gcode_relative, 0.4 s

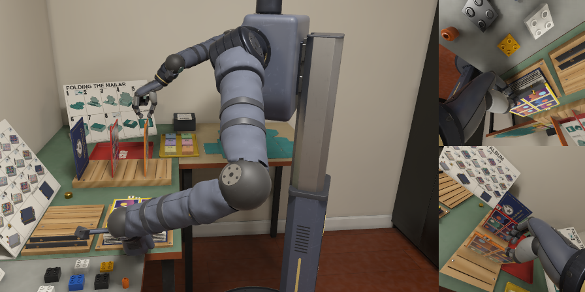R 526 -128 249, 6 3 -100, 90 44 6, 13, tips 15 33 124, 23 61 126, 6 61 125, -10 40 66, -21 39 60. L 323 302 52, 43 -89 -14, 17 -8 98, 0, tips 16 -40 124, 17 -53 125, 6 -45 63, -10 -43 56, -22 -41 51. Base. Camera -174 1056 631, 30 -89 -35, -94 -33 2

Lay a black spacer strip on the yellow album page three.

T1 G91 G1 X-0.4 Y-0.9 Z-34.5 A0.0 B0.0 C0.0 S13.8
T2 G91 G1 X1.1 Y0.6 Z0.6 A4.4 B1.1 C-0.3 S0.0
